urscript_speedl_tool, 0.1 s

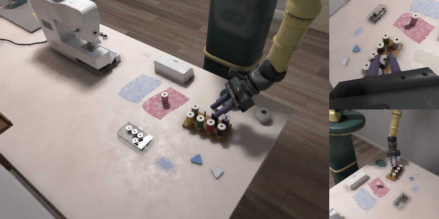R 151 686 591, -73 67 -13, -18 0 98, 27. Camera 1514, -3 75 66, 100 4 0

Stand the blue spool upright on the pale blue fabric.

speedl(in_tool([0.076, -0.002, -0.067, 0.00, 0.00, 0.00]), a=5)
rq_move(206)
